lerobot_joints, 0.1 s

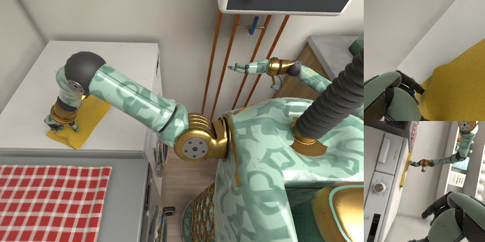R joints 54 36 120 86 136 38 48, 468 8 949, 64 64 -42, -52 77 38, 28, tips 13 11 104, 13 68 106, 5 37 62. L joints 152 53 -52 86 -95 -15 108, 224 609 868, 0 1 -100, -4 -100 -1, 34, tips 13 -7 104, 13 -71 105, 5 -37 62. Torso joints 663. Camera -115 217 1439, 56 -1 -83, 1 -100 2
{"right_j1.pos": 54.2, "right_j2.pos": 36.2, "right_j3.pos": 119.8, "right_j4.pos": 86.0, "right_j5.pos": 136.3, "right_j6.pos": 38.2, "right_j7.pos": 48.2, "right_grip.pos": 35, "right_thumb_x.pos": 12.7, "right_thumb_y.pos": 11.2, "right_thumb_z.pos": 104.5, "right_index_x.pos": 12.8, "right_index_y.pos": 67.8, "right_index_z.pos": 105.6, "right_middle_x.pos": 5.1, "right_middle_y.pos": 36.6, "right_middle_z.pos": 62.2, "left_j1.pos": 152.0, "left_j2.pos": 53.2, "left_j3.pos": -51.7, "left_j4.pos": 86.3, "left_j5.pos": -94.6, "left_j6.pos": -14.9, "left_j7.pos": 108.2, "left_grip.pos": 43, "left_thumb_x.pos": 12.9, "left_thumb_y.pos": -7.0, "left_thumb_z.pos": 104.5, "left_index_x.pos": 12.6, "left_index_y.pos": -71.4, "left_index_z.pos": 105.5, "left_middle_x.pos": 5.1, "left_middle_y.pos": -36.5, "left_middle_z.pos": 62.1, "t1.pos": 663.0}

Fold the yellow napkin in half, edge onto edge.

{"right_j1.pos": 54.2, "right_j2.pos": 36.2, "right_j3.pos": 119.7, "right_j4.pos": 85.9, "right_j5.pos": 136.3, "right_j6.pos": 38.3, "right_j7.pos": 48.1, "right_grip.pos": 36, "right_thumb_x.pos": 12.7, "right_thumb_y.pos": 10.7, "right_thumb_z.pos": 104.3, "right_index_x.pos": 12.7, "right_index_y.pos": 68.4, "right_index_z.pos": 105.3, "right_middle_x.pos": 5.2, "right_middle_y.pos": 36.6, "right_middle_z.pos": 62.3, "left_j1.pos": 150.7, "left_j2.pos": 54.0, "left_j3.pos": -50.8, "left_j4.pos": 86.1, "left_j5.pos": -97.9, "left_j6.pos": -14.9, "left_j7.pos": 111.8, "left_grip.pos": 43, "left_thumb_x.pos": 13.0, "left_thumb_y.pos": -6.9, "left_thumb_z.pos": 104.5, "left_index_x.pos": 12.6, "left_index_y.pos": -71.4, "left_index_z.pos": 105.5, "left_middle_x.pos": 5.0, "left_middle_y.pos": -36.5, "left_middle_z.pos": 62.0, "t1.pos": 662.9}
